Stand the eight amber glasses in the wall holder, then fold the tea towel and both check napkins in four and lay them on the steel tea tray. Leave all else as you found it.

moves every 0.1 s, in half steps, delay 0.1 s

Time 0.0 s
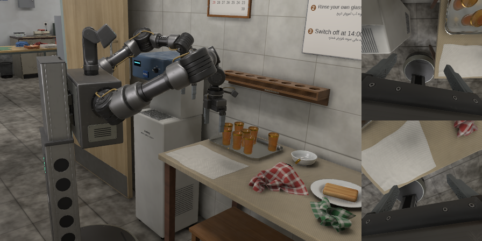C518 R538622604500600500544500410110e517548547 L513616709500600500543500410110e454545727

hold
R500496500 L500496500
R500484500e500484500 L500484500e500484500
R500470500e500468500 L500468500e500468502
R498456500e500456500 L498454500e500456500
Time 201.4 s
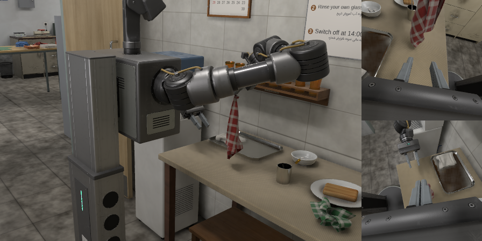C518 R559586611469570565584488553001e594537504 L531636644552557437423500436040e438587712

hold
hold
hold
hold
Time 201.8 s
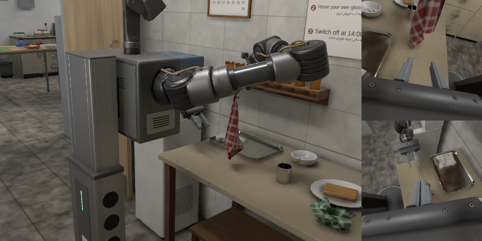C518 R559586611469570565584488553001e594537504 L531636644552557437423500436040e438587712

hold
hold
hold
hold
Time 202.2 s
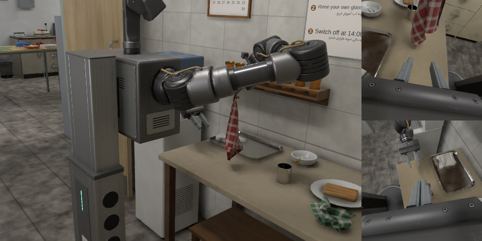C518 R559586611469570565584488553001e594537504 L531636644552557437423500436040e438587712

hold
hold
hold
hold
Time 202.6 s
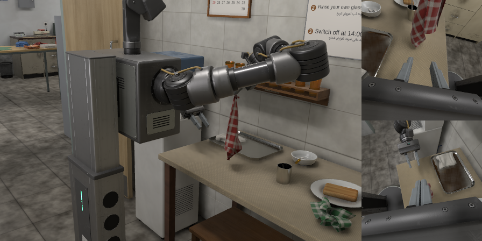C518 R559586611469570565584488553001e594537504 L531636644552557437423500436040e438587712

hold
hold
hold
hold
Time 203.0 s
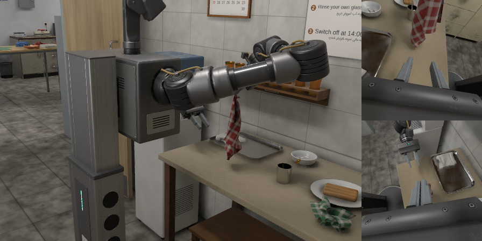C518 R559586611469570565584488553001e594537504 L531636644552557437423500436040e438587712

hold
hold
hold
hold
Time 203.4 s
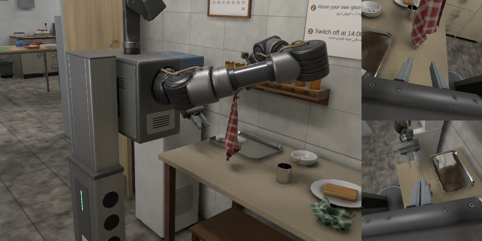C518 R559586611469570565584488553001e594537504 L531636644552557437423500436040e438587712

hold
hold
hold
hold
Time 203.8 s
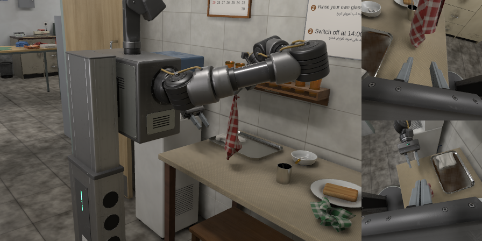C518 R559586611469570565584488553001e594537504 L531636644552557437423500436040e438587712

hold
R500500500500498500500 L501500494496500497500
R500500500500494500500 L503502490494500497500
R498500500500488500500 L506502489493500495500
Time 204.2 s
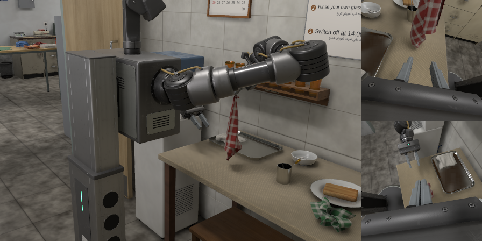C518 R559586611468570564583488554001e594537504 L531636643553556436423500436040e437588712

R498500500500484500500 L506504489493500493503
R498500502500480500500 L506504489493500493500
R500500502500476500500 L506504489493500495500
R498500502500472500500 L506502487493500495496
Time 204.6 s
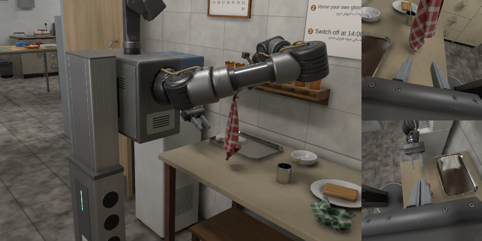C518 R558586611459570559574488566001e594538507 L533637641555550433423500436043e437592711

R498500500500470500500 L506502487493500493495
R500500500502468500500 L506504487493500493500
R498500500502468500500 L506504487493500493497
R498500502500468500500 L506504487493500493500
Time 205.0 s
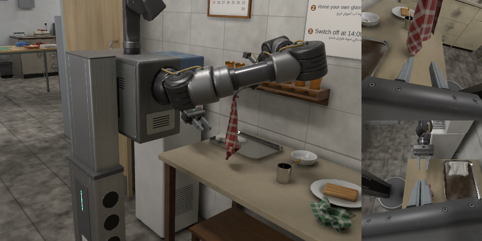C518 R558586611448569550560488579001e595538510 L534638638557545431423500437037e437595710

R498498502500468500500 L506502489493500493500
R500498500500468500500 L506502489493500495500
R500500498500468498500e492476541 L506504487493500495500
R500500500500468498500 L506504487493500493503
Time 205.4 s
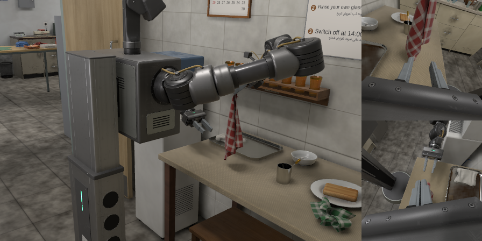C518 R558586611437570535537488592001e595534520 L535639635559538428423500437037e437600708

R500500500500466500500 L506504487493500493500
R500500500500466500500 L506502489493500495500
R502500500500468500500 L506504489491500495500
R502500498500472500500 L506504489491500493495
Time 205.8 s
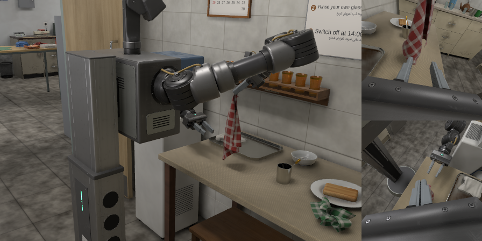C518 R558586611431569521517487598001e593531527 L536639633560532427423500437040e437603707

R500500498498474500500 L504502486493500493494
R500500498498478500500 L506502487493500493500
R500500498500482498500 L506502487493498493500
R500500498500488500500 L506504489493500495500
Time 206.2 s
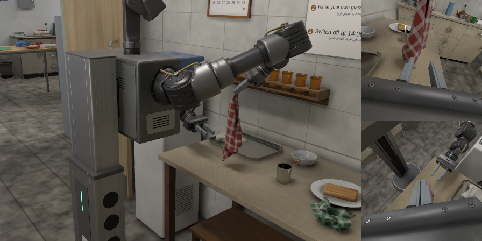C518 R558586611429570507498488599001e589525538 L538640630562524425423500437034e436608704

R500500500500492500500 L503500490495500495500
R500500500 L503502494
hold
hold
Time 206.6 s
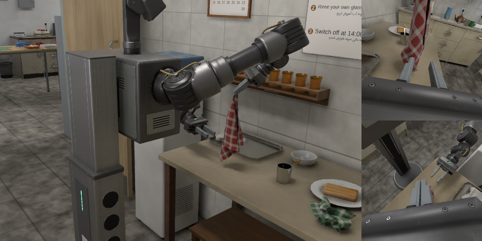C518 R559586611428570505495488599001e588523541 L538640629562521424423500437034e437610703

R500500500500498500500
hold
hold
hold
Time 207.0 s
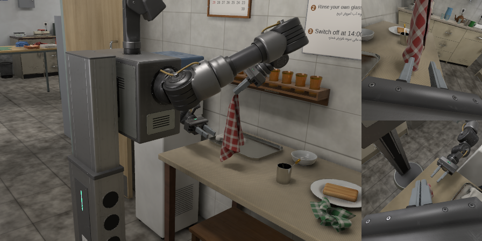C518 R559586611428570504494488599001e588523541 L538641629562521424423500437034e437610703

hold
hold
hold
hold
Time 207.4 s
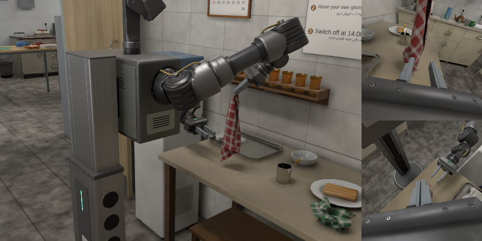C518 R559586611428570504494488599001e588523541 L538640629562521424423500437034e437610703

hold
hold
hold
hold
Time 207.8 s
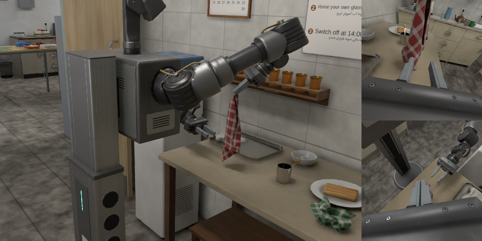C518 R559586611428570504494488599001e588523541 L538640629562521424423500437034e437610703

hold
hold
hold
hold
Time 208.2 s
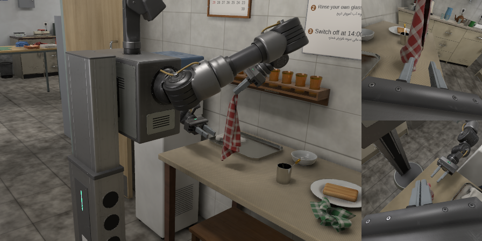C518 R559586611428570504494488599001e588523541 L538640629562521424423500437034e437610703

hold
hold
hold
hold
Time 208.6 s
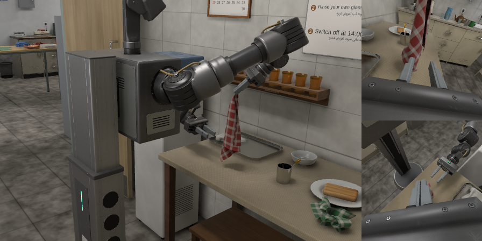C518 R559586611428570504494488599001e588523541 L538640629562521424423500437034e437610703

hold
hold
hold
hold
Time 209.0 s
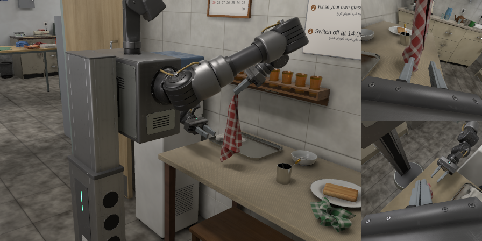C518 R559586611428570504494488599001e588523541 L538640629562521424423500437034e437610703

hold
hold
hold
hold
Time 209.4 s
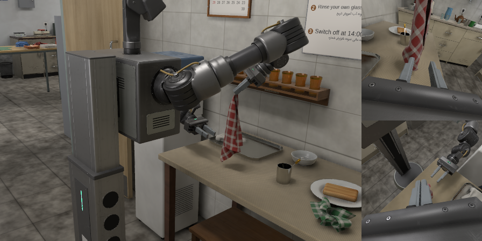C518 R559586611428570504494488599001e588523541 L538640629562521424423500437034e437610703

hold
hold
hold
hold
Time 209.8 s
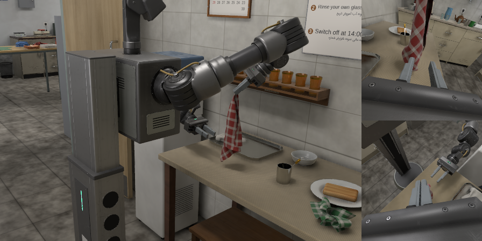C518 R559586611428570504494488599001e588523541 L538640629562521424423500437034e437610703

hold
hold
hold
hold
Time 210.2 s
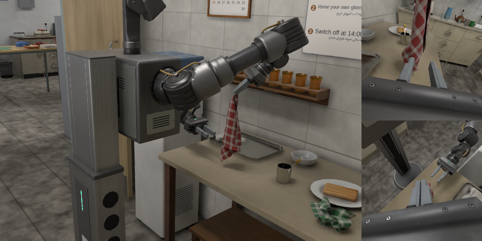C518 R559586611428570504494488599001e588523541 L538640629562521424423500437034e437610703

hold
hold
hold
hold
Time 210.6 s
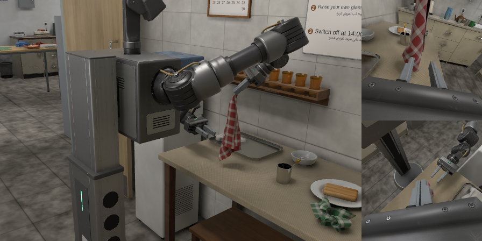C518 R559586611428570504494488599001e588523541 L538640629562521424423500437034e437610703

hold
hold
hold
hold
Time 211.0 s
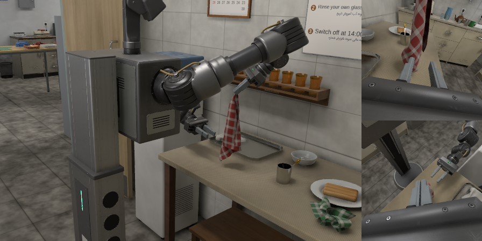C518 R559586611428570504494488599001e588523541 L538640629562521424423500437034e437610703

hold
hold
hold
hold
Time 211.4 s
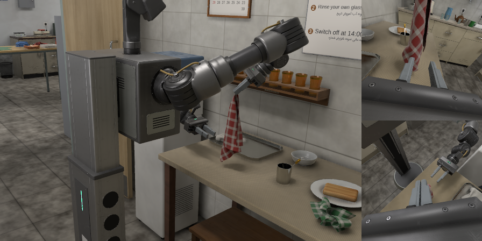C518 R559586611428570504494488599001e588523541 L538640629562521424423500437034e437610703

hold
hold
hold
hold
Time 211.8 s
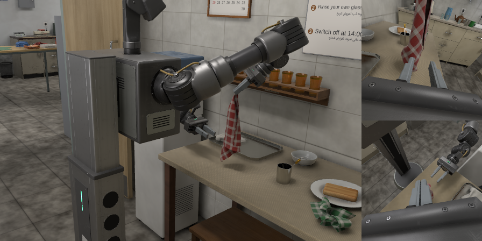C518 R559586611428570504494488599001e588523541 L538640629562521424423500437034e437610703

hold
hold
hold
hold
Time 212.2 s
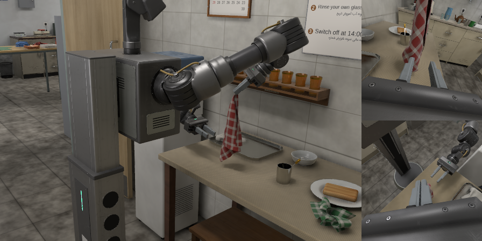C518 R559586611428570504494488599001e588523541 L538640629562521424423500437034e437610703

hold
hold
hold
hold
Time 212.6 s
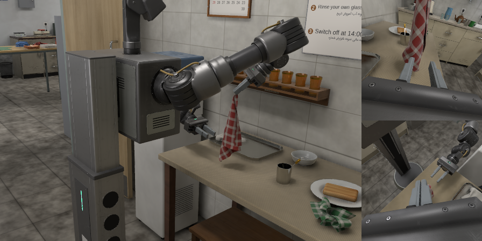C518 R559586611428570504494488599001e588523541 L538640629562521424423500437034e437610703

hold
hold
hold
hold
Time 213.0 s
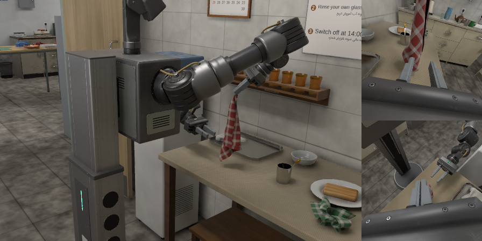C518 R559586611428570504494488599001e588523541 L538640629562521424423500437034e437610703

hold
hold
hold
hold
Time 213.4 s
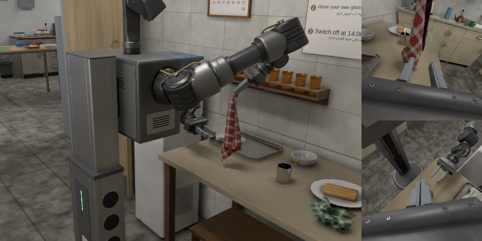C518 R559586611428570504494488599001e588523541 L538640629562521424423500437034e437610703

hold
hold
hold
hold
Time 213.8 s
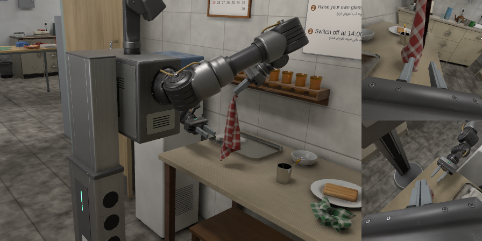C518 R559586611428570504494488599001e588523541 L538640629562521424423500437034e437610703

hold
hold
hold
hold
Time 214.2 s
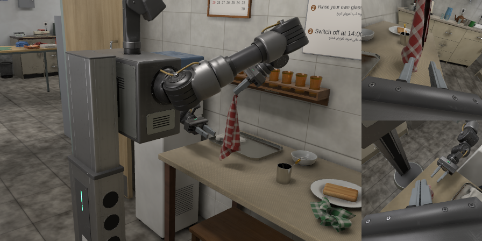C518 R559586611428570504494488599001e588523541 L538640629562521424423500437034e437610703

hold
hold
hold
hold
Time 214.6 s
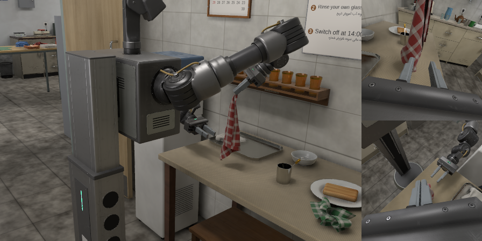C518 R559586611428570504494488599001e588523541 L538640629562521424423500437034e437610703

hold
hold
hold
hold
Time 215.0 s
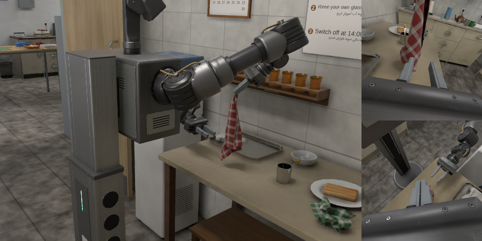C518 R559586611428570504494488599001e588523541 L538640629562521424423500437034e437610703

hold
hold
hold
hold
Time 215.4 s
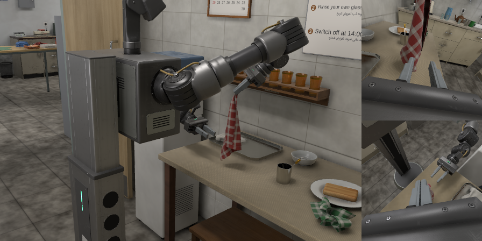C518 R559586611428570504494488599001e588523541 L538640629562521424423500437034e437610703

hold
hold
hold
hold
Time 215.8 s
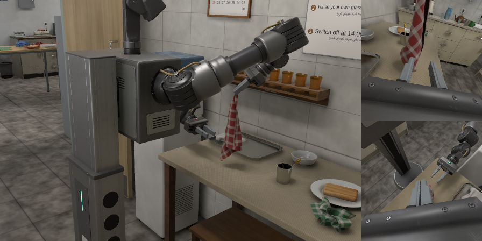C518 R559586611428570504494488599001e588523541 L538640629562521424423500437034e437610703

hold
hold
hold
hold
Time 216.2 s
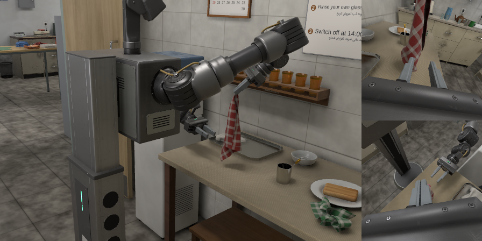C518 R559586611428570504494488599001e588523541 L538640629562521424423500437034e437610703

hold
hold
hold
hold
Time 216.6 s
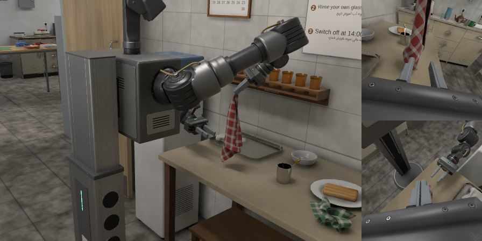C518 R559586611428570504494488599001e588523541 L538640629562521424423500437034e437610703

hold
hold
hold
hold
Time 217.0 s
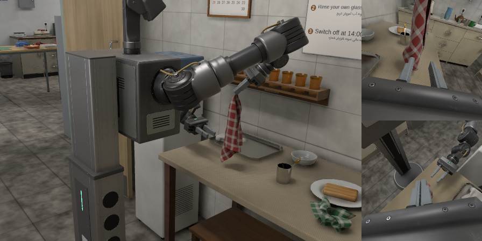C518 R559586611428570504494488599001e588523541 L538640629562521424423500437034e437610703

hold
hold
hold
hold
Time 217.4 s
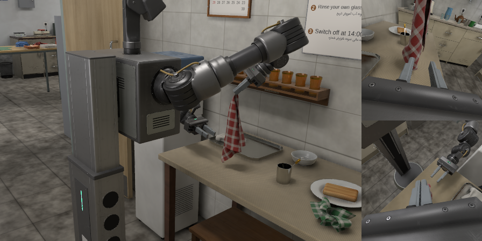C518 R559586611428570504494488599001e588523541 L538640629562521424423500437034e437610703

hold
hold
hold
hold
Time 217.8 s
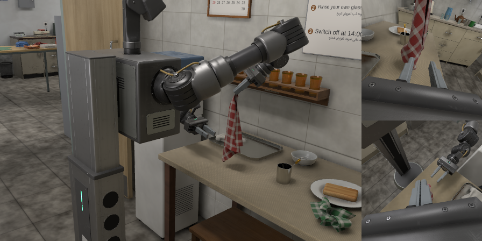C518 R559586611428570504494488599001e588523541 L538640629562521424423500437034e437610703

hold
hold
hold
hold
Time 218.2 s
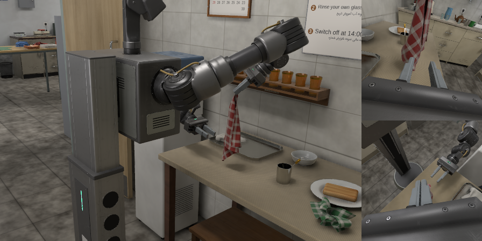C518 R559586611428570504494488599001e588523541 L538640629562521424423500437034e437610703

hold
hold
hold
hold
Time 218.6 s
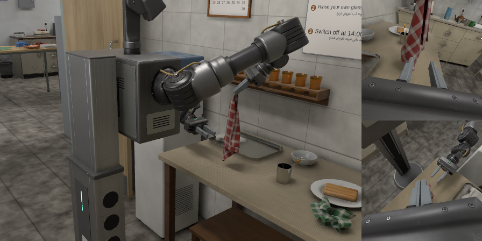C518 R559586611428570504494488599001e588523541 L538640629562521424423500437034e437610703

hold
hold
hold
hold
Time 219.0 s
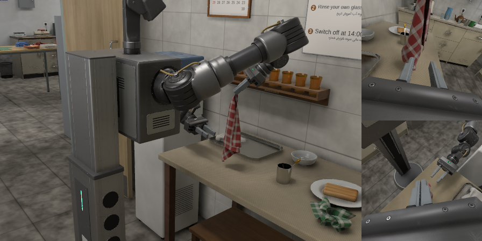C518 R559586611428570504494488599001e588523541 L538640629562521424423500437034e437610703

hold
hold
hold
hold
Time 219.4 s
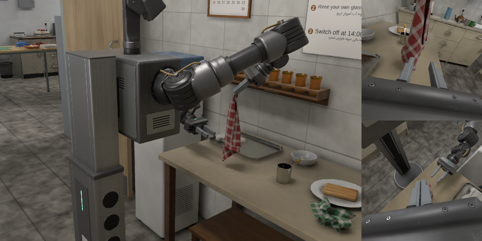C518 R559586611428570504494488599001e588523541 L538640629562521424423500437034e437610703

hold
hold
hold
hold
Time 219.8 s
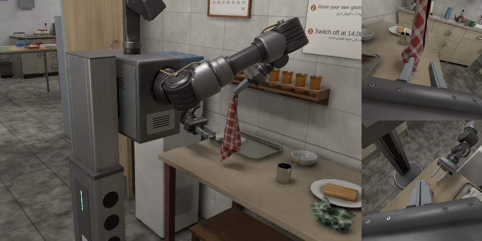C518 R559586611428570504494488599001e588523541 L538640629562521424423500437034e437610703

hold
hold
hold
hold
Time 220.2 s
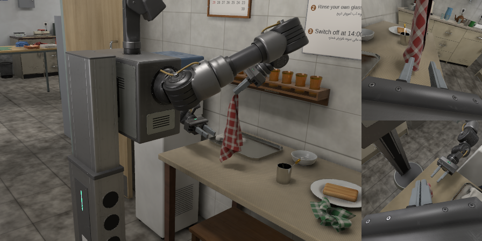C518 R559586611428570504494488599001e588523541 L538640629562521424423500437034e437610703

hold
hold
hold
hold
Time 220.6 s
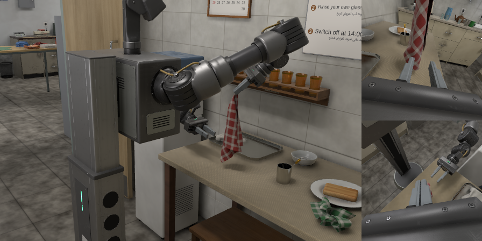C518 R559586611428570504494488599001e588523541 L538640629562521424423500437034e437610703

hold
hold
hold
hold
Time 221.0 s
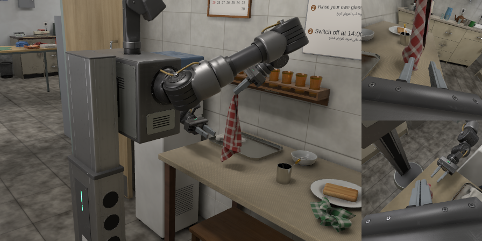C518 R559586611428570504494488599001e588523541 L538640629562521424423500437034e437610703

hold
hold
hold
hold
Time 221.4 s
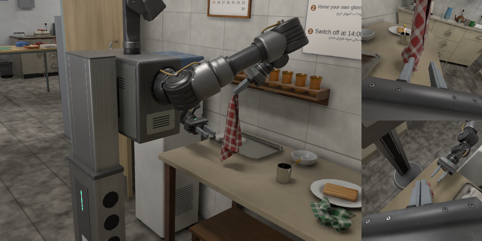C518 R559586611428570504494488599001e588523541 L538640629562521424423500437034e437610703

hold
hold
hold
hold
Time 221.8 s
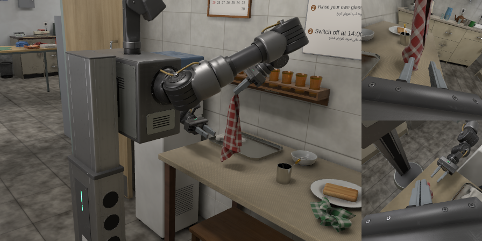C518 R559586611428570504494488599001e588523541 L538640629562521424423500437034e437610703

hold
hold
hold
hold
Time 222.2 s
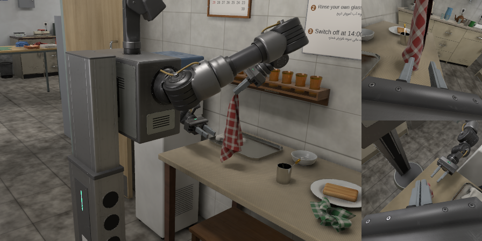C518 R559586611428570504494488599001e588523541 L538640629562521424423500437034e437610703

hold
R500502498500504500500
R500502498500506500500
R500504500500508500500 L500502498
